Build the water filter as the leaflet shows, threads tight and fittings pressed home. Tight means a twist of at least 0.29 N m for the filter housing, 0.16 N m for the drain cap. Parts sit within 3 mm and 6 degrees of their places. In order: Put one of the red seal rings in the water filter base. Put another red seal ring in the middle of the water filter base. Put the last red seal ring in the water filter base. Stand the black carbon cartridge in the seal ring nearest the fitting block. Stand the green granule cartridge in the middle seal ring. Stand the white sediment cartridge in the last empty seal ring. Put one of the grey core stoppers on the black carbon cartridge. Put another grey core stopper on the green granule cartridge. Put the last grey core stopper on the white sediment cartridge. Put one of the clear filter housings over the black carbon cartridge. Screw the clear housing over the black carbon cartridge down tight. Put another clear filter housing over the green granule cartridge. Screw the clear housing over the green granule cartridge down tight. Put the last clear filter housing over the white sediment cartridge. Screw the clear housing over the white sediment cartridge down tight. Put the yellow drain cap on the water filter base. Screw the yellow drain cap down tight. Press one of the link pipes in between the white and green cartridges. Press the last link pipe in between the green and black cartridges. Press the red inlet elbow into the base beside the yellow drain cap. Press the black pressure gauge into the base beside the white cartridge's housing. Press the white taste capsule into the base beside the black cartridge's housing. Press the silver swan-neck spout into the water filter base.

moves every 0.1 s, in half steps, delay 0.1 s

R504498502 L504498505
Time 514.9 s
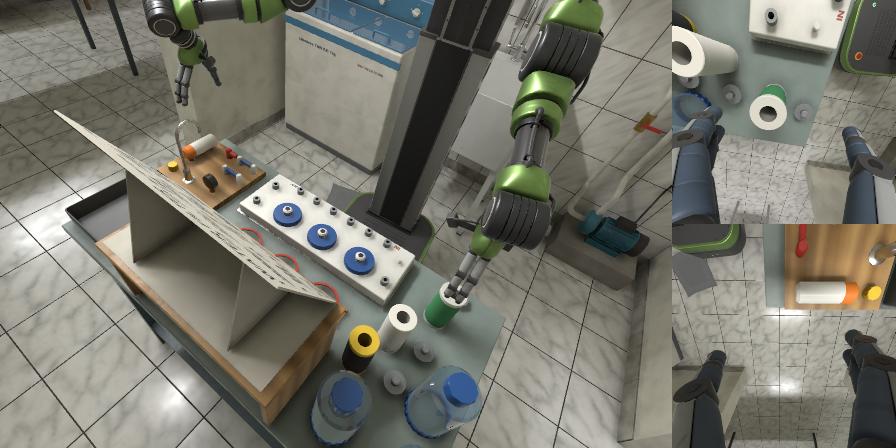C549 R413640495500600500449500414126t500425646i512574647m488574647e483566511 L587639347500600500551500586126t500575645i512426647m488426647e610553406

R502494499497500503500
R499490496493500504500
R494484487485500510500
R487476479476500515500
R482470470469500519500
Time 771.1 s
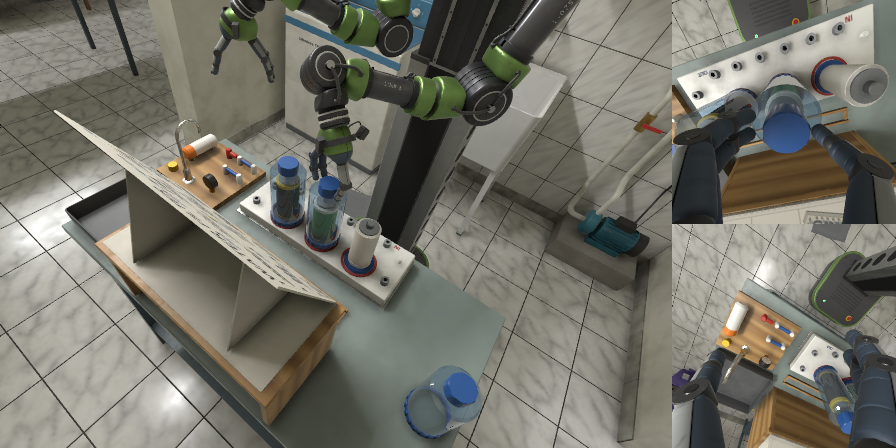C549 R452610473500600500600500501126t500425645i512574646m488574646e548582496 L512627389500600500552500415059t500538645i512462647m488462647e588580418

Lt500495500i500505500m500505500
Lt500495500i500505500m500505500
Lt500499500i500505500m500505500
Li500505500m500505500
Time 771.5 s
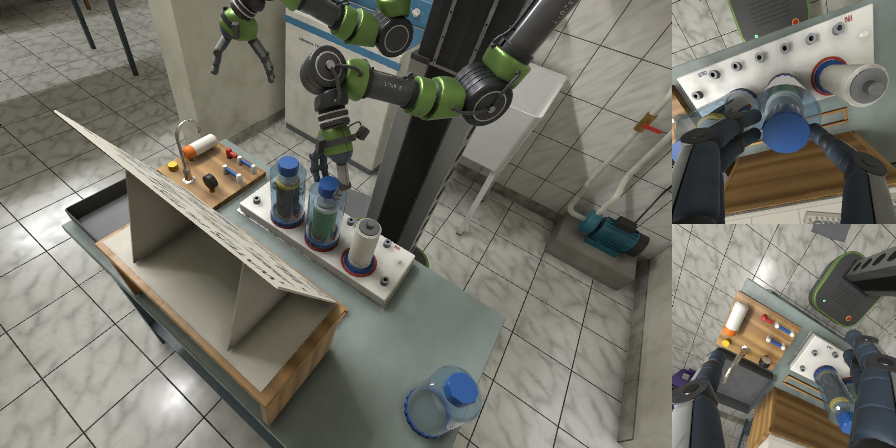C549 R452610473500600500600500501126t500425645i512574646m488574646e548582496 L512627389500600500552500415049t500534646i512468647m488468647e588580418

Li500505500m500506500
Li500505500m500506500
Li500505500m500506500
Li500502500m500506500
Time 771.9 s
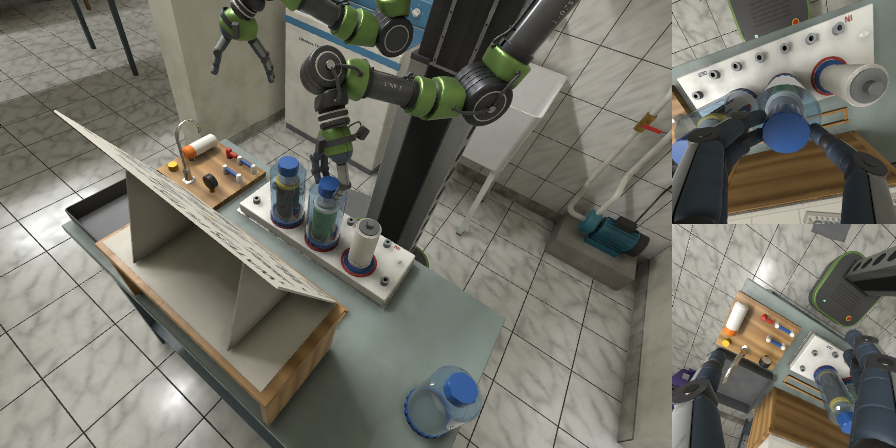C549 R452610473500600500600500501126t500425645i512574646m488574646e548582496 L512627389500600500552500415044t500535646i512474647m488474647e588580418

Lt500495499i500503499m500503499
Lt500489498i500507498m500506498
Lt500483496i500511497m500510497
Lt500483496i500511497m500511497
L503500500500508500500t500483496i500512497m500513496
L503500500500516500500t500484496
L503500500500526500500
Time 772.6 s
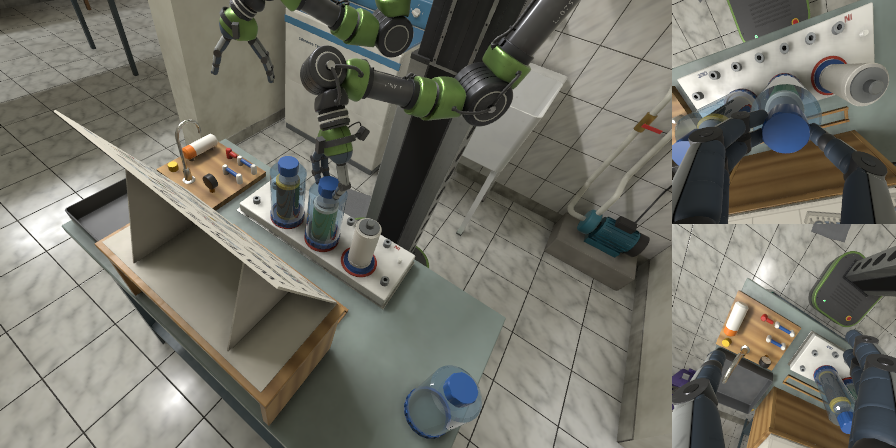C549 R452610473500600500600500501126t500425645i512574646m488574646e548582496 L512627389500600500551500414040t500532645i512474647m488475647e588580418

L503500500500536500500i500513496
L503500500500550500500
L503500500500566500500
L503500500499576501500
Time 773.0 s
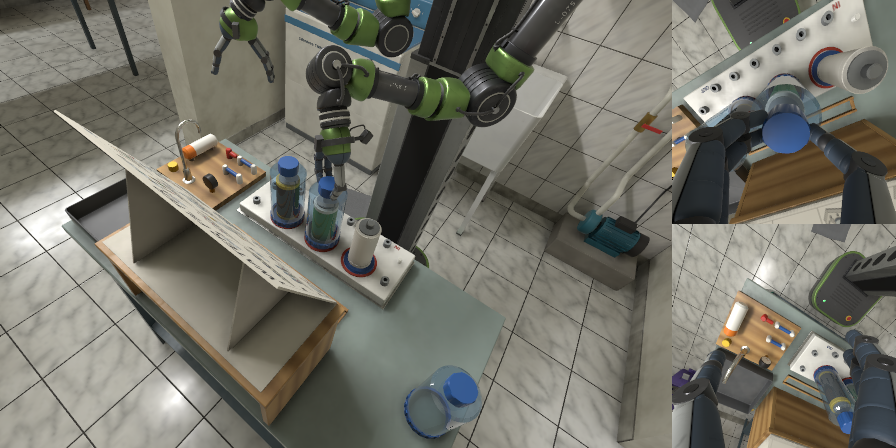C549 R452610473500600500600500501126t500425645i512574646m488574646e548582496 L512627389500600500532500405040t500532645i512475646m488475647e591581419

L503500500499580501500
L503500500499582501500
L503500500499582501500
L503498500499582501500
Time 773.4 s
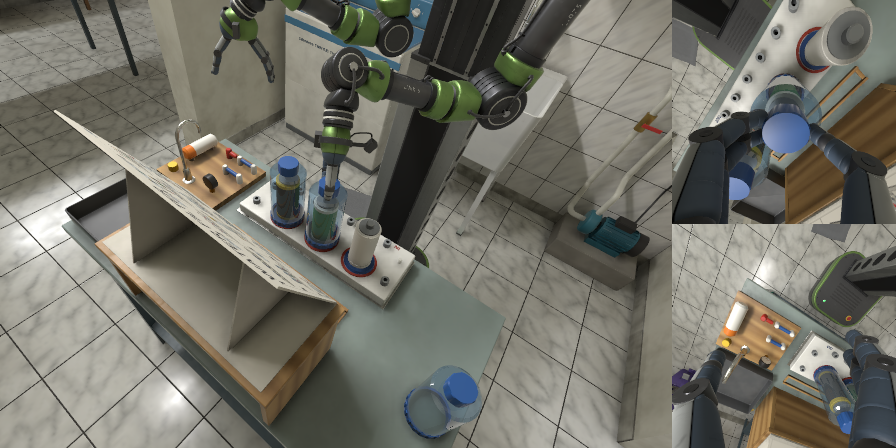C549 R452610473500600500600500501126t500425645i512574646m488574646e548582496 L513627389500600500489500401040t500532645i512474646m488475647e598582420

L501498501499582501500
L500498500500582500500
L500498500500582500500
L500498500500582503500
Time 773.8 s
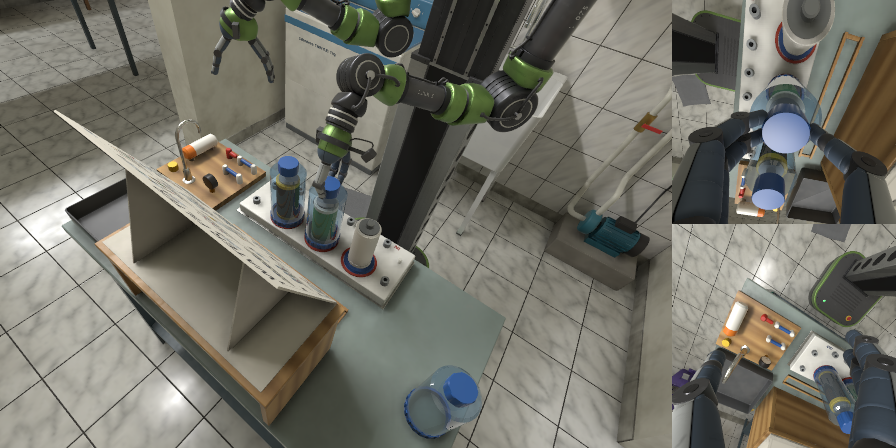C549 R452610473500600500600500501126t500425645i512574646m488574646e548582496 L513627389501600500447501415040t500532645i512474646m488475647e605583421

L500498500500582503500
L500498500500570503500
L500498500499556501500
L499498501499536501500
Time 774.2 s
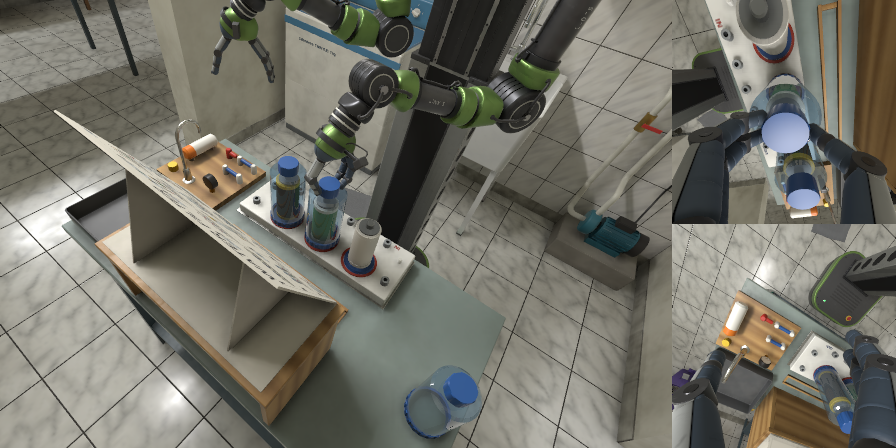C549 R452610473500600500600500501126t500425645i512574646m488574646e548582496 L513627389500600501417501444040t500532645i512474646m488475647e609584421

hold
hold
hold
hold
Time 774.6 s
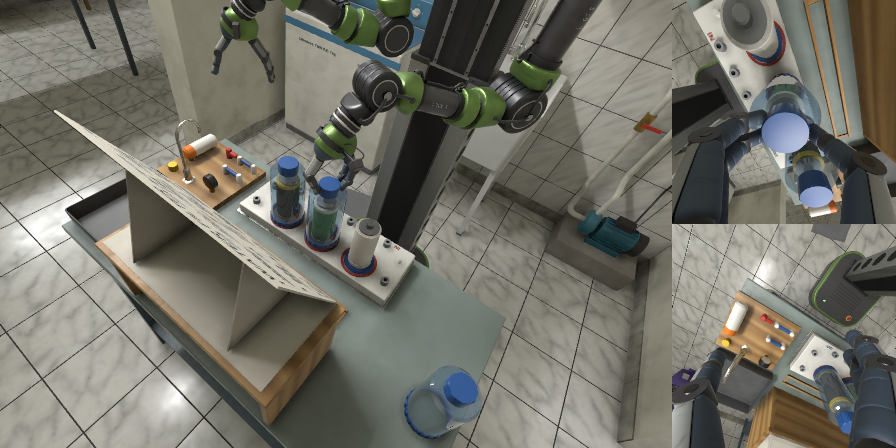C549 R452610473500600500600500501126t500425645i512574646m488574646e548582496 L513627389500600500411500454040t500532645i512474646m488475647e610584421

hold
Lt500493499i500507499m500507499
Lt500501500i500501500m500501500
Lt500502500i500499500m500499500
Lt500503500i500498500m500498500
Lt500504500i500497500m500497500
Lt500508500i500491499m500489499
Lt500505500i500489499m500488499
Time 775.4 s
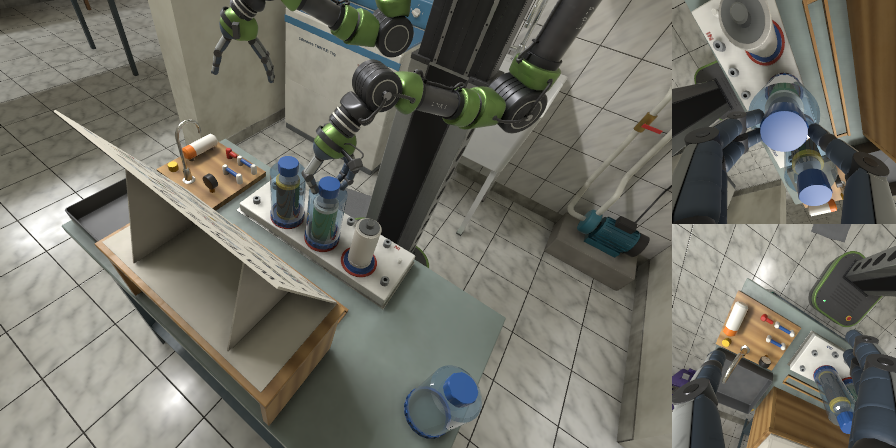C549 R452610473500600500600500501126t500425645i512574646m488574646e548582496 L512627389500600500411500454047t500535645i512470647m488471647e610584421

Lt500502500i500492499m500492499
Li500497500m500497500
hold
L503498500500492500500
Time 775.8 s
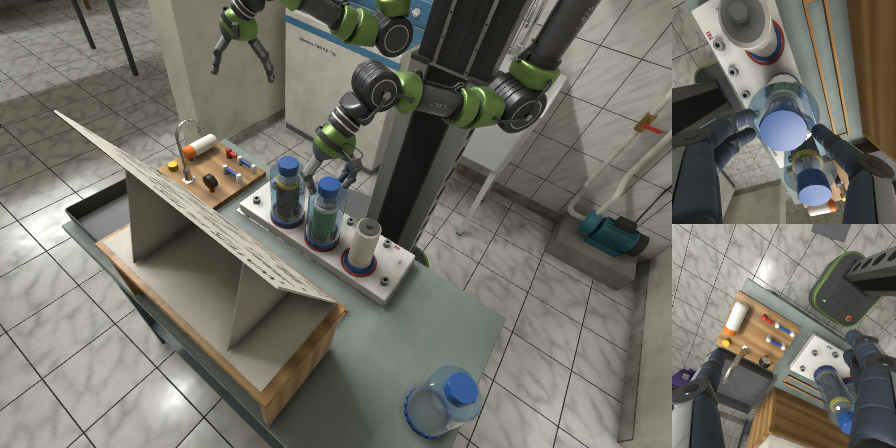C549 R452610473500600500600500501126t500425645i512574646m488574646e548582496 L512627389500600500411500454061t500539645i512461646m488461646e610584421

L503498500500478500500
L503498500500458500500
L503500503500436500500
L501500501500418500500
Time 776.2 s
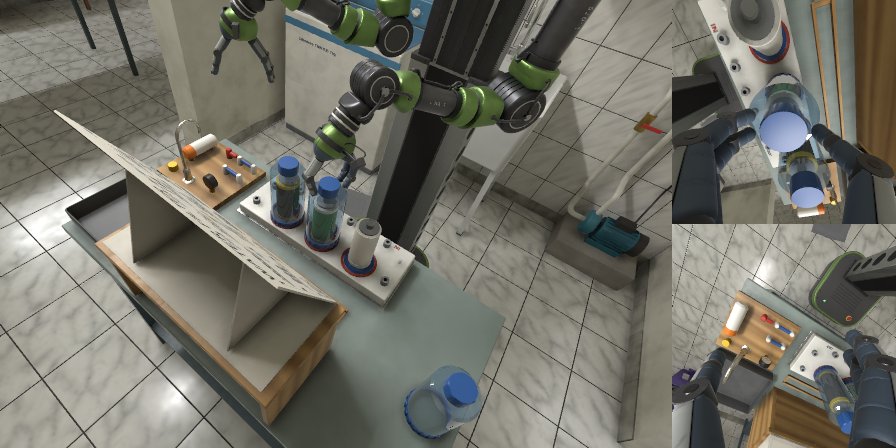C549 R452610473500600500600500501126t500425645i512574646m488574646e548582496 L513627389500600500418500442061t500539645i512461646m488461647e610584421

L501498501500408500500
L501498501499404501500
L500498500499404501500
L501498501499404501500
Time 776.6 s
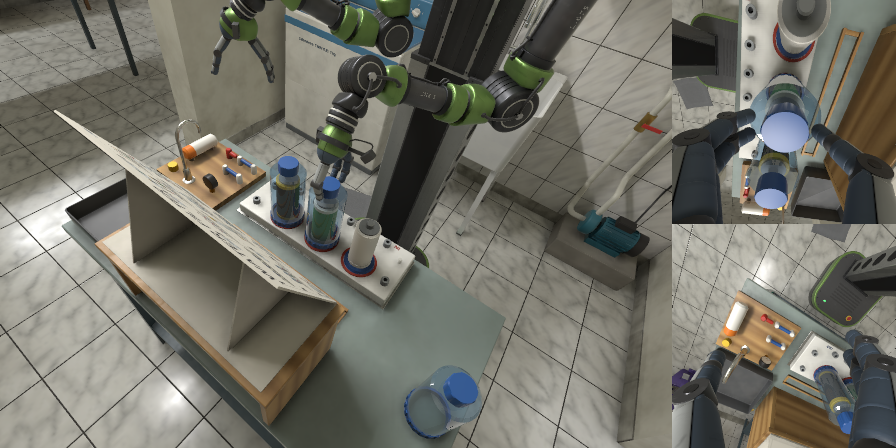C549 R452610473500600500600500501126t500425645i512574646m488574646e548582496 L513627389500600501454501411061t500539645i512461646m488461647e605583421

L500498500499404499500
L501498501499404499500
L501498501499404499500
L503498500499410499500
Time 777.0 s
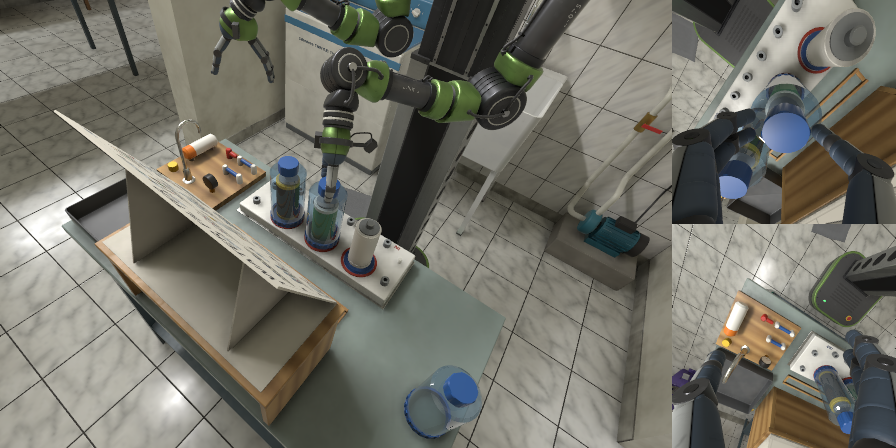C549 R452610473500600500600500501126t500425645i512574646m488574646e548582496 L512627389499600500505500400061t500539645i512461646m488461647e598582420

L503498500500424500500
L503498500500442500500
L503498500500458500500
L503498500500472500500
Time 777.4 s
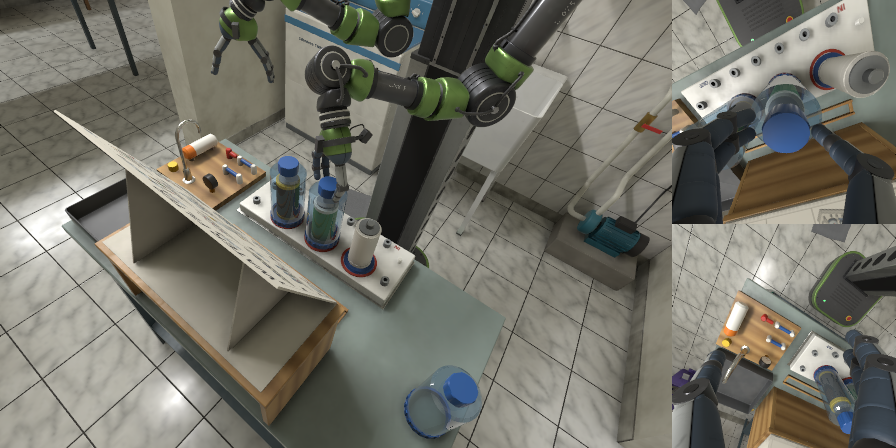C549 R452610473500600500600500501126t500425645i512574646m488574646e548582496 L512627389499600500544500410061t500539645i512461646m488461647e591581419

L503498500500484500500
hold
hold
Lt500495500i500505500m500505500
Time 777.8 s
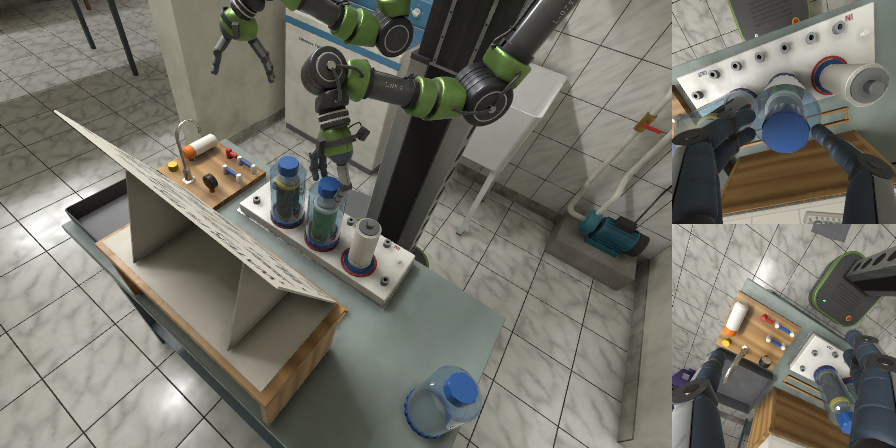C549 R452610473500600500600500501126t500425645i512574646m488574646e548582496 L512627389499600500552500415061t500539645i512461646m488461647e589580418

hold
Lt500495500i500505500m500505500
Lt500495500i500505500m500505500
Lt500495500i500505500m500505500
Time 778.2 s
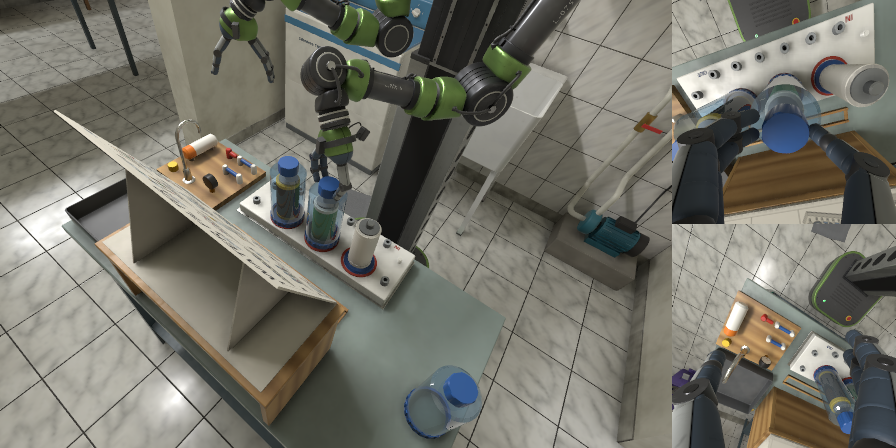C549 R452610473500600500600500501126t500425645i512574646m488574646e548582496 L512627389499600500552500415052t500535645i512466646m488466647e589580418

Lt500501500i500505500m500505500
Li500505500m500505500
Li500505500m500505500
Li500505500m500505500
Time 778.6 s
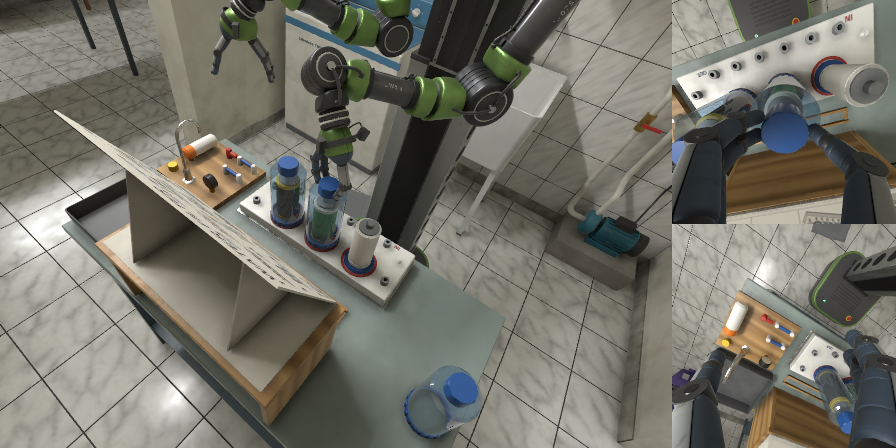C549 R452610473500600500600500501126t500425645i512574646m488574646e548582496 L513627389499600500552500415046t500535645i512472646m488472647e589580418

Li500505500m500505500
L503500500500504500500t500497500i500502500m500502500
L503500500500512500500t500491498i500505498m500506498
L503502500500520500500t500485497i500509497m500510497
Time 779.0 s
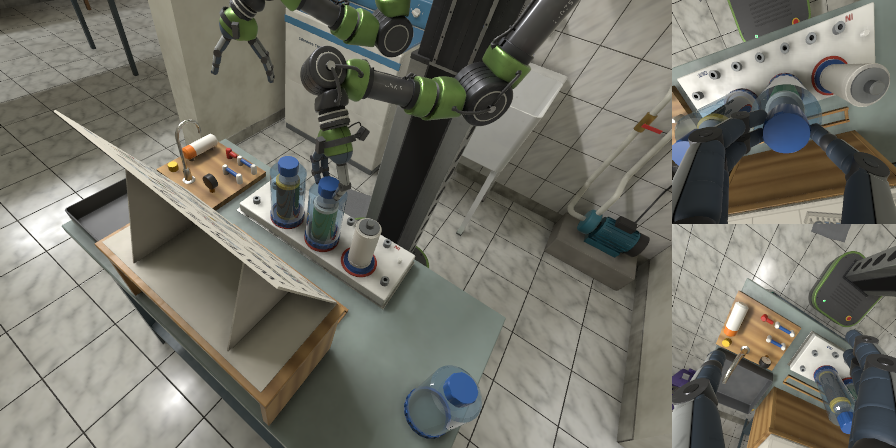C549 R452610473500600500600500501126t500425645i512574646m488574646e548582496 L512627389499600500551500414044t500535645i512474647m488474647e589580418

L503500500500530500500t500485497i500511497m500511497
L503500500500542500500t500485497i500512497m500512497
L503500500500558500500
L503500500500572500500
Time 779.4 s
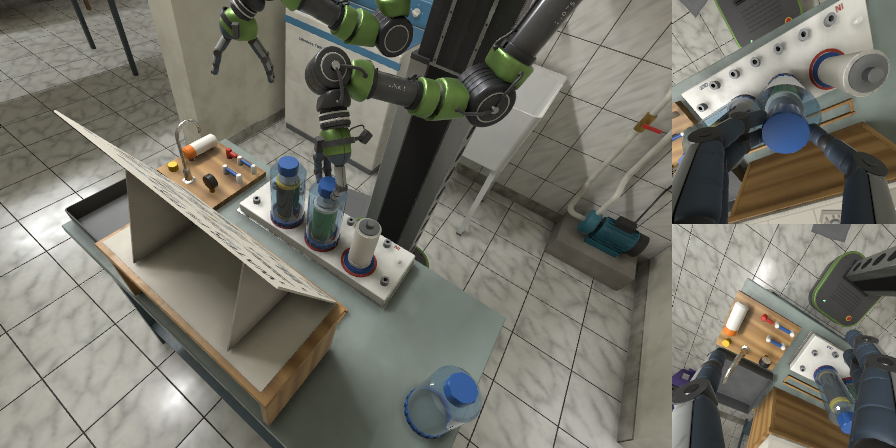C549 R452610473500600500600500501126t500425645i512574646m488574646e548582496 L512627389500600500536500407041t500532645i512474646m488475647e591581419

L503500500500580500500
L503500500499582501500
L503500500499582501500
L503498500499582501500
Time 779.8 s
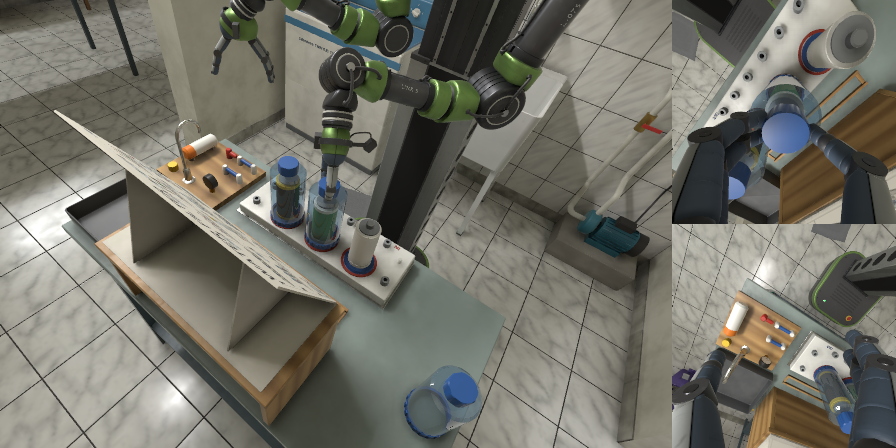C549 R452610473500600500600500501126t500425645i512574646m488574646e548582496 L513628389500600500495500400041t500532645i512474646m488475647e597582420

L501498501499582501500
L500498500499582501500
L500498500500582503500
L500498500500582503500
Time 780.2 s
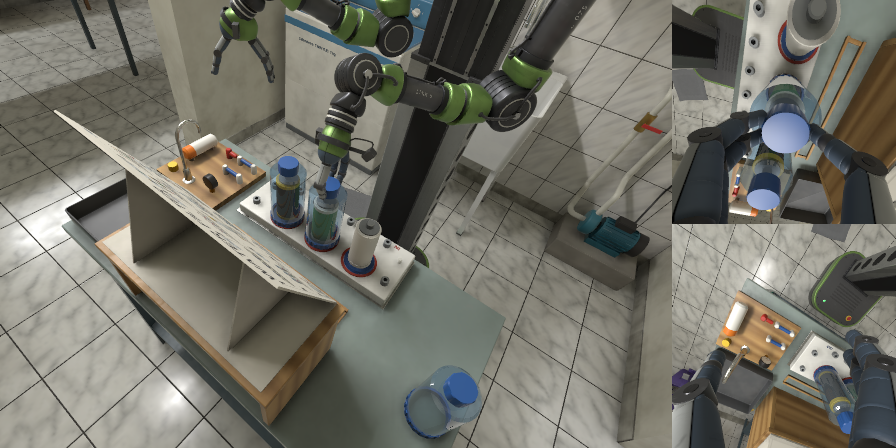C549 R452610473500600500600500501126t500425645i512574646m488574646e548582496 L513628389500600500452500412041t500532645i512474646m488475647e604583421

L500498500500582503500
L500498500499576501500
L500498500499564501500
L500498500499546501500
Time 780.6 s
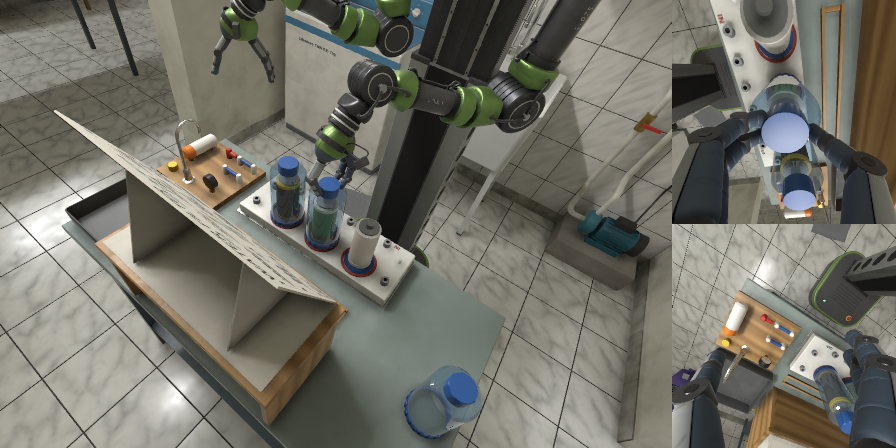C549 R452610473500600500600500501126t500425645i512574646m488574646e548582496 L513628389500600500420500440040t500532645i512474646m488475647e609584421

hold
hold
hold
L499498501500502500500
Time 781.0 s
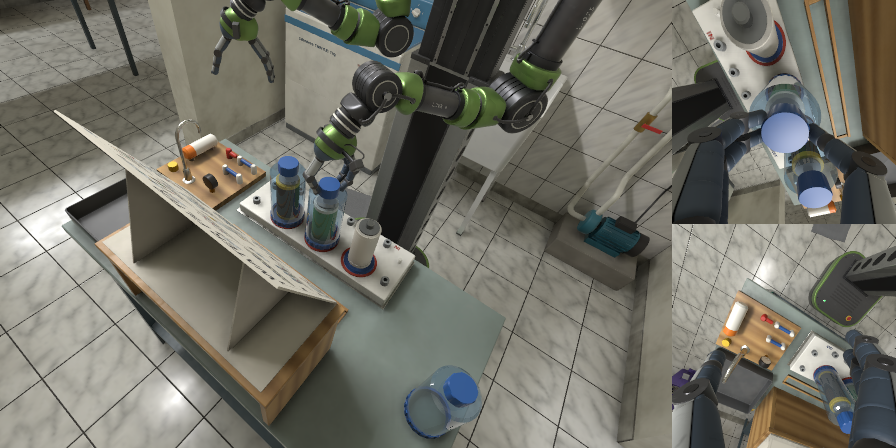C549 R452610473500600500600500501126t500425645i512574646m488574646e548582496 L513628389500600500412500453040t500532645i512474646m488475647e610584421

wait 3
Lt500493499i500507499m500507499
Lt500501500i500501500m500501500
Lt500502500i500499500m500499500
Lt500503500i500498500m500498500
Lt500504500i500497500m500497500
